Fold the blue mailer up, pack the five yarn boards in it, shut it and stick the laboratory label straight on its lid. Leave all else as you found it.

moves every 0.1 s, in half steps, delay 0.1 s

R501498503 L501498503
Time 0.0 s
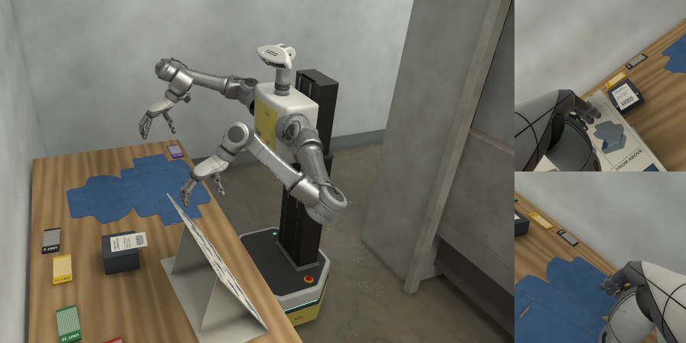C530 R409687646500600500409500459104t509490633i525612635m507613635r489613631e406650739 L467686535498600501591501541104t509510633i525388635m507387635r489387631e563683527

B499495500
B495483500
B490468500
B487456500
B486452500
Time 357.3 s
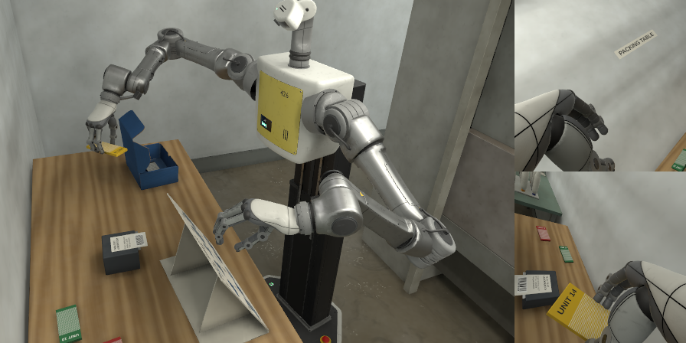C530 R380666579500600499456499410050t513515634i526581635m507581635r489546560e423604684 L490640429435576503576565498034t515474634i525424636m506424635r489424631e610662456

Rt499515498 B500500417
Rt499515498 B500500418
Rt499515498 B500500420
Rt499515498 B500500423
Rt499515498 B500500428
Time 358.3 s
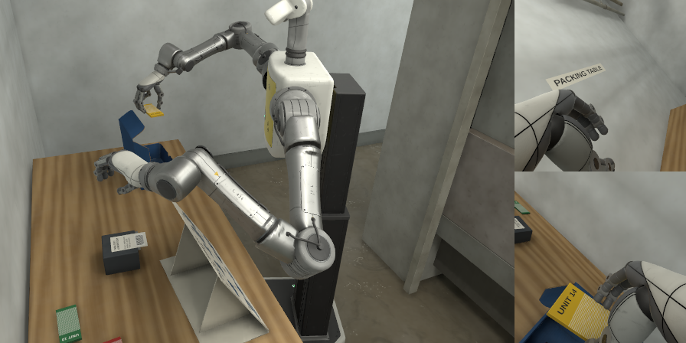C530 R400666665499600499417499445050t513515634i526581635m507581635r489546560e490604733 L419640479445576535564565460034t515474634i525424636m506424635r489424631e536662442

Rt499515498 B500500481
Rt499515498
Rt499515498
Rt499515498
Rt499515498
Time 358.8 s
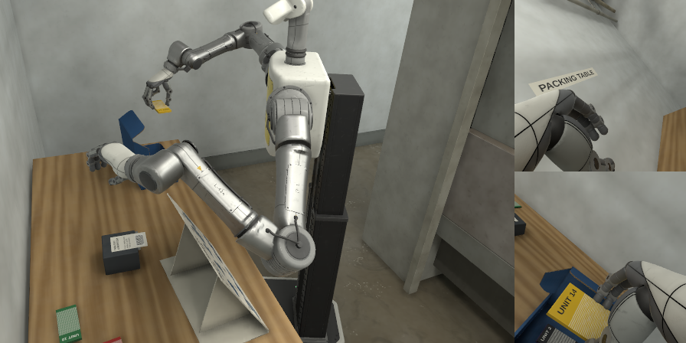C530 R405666673499600499413499450050t513515634i526581635m507581635r489546560e499604736 L412640487447576538562565456034t515474634i525424636m506424635r489424631e527662443

Rt499515498
Rt499515498
Rt499515498
Rt499515498
Rt498515498
Rt498515498
Rt498515498
R503508501t498515498
R501526502t498515498
R498548505t498515498
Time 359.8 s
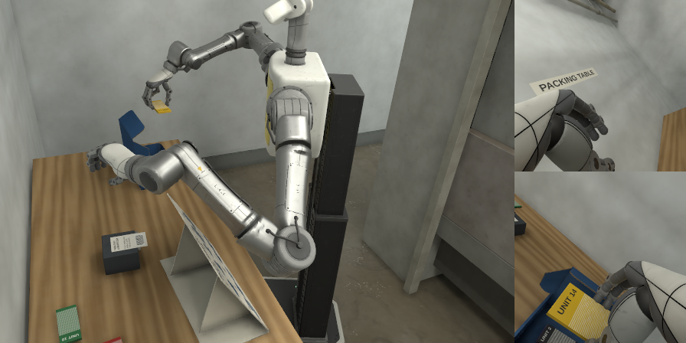C530 R405666673499600500414499450050t513515634i526581635m507581635r489546560e499605736 L412640487447576538562565456034t515474634i525424636m506424635r489424631e527662443

R498568508500502500500t498515498
R496576509t498515498m500493498
R497580506t498515498
R497576506t498515498
R500576504501502502500t498515498
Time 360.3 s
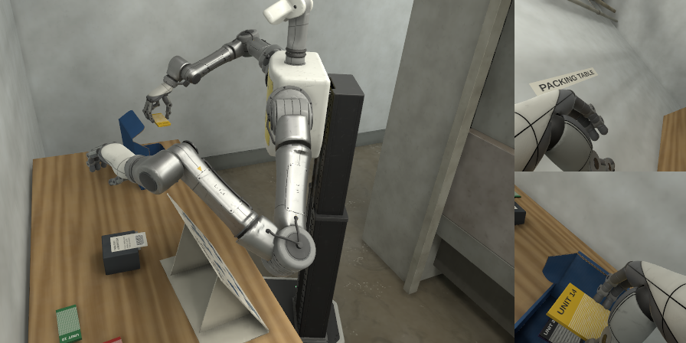C530 R403684675500600500413499450050t513515634i526581635m507581635r489546560e497615736 L412640487447576538562565456034t515474634i525424636m506424635r489424631e527662443

R500576504t498515498
R501574502t498515498
R494572501t498515498
R484574500t498515498
R475574495t498515498
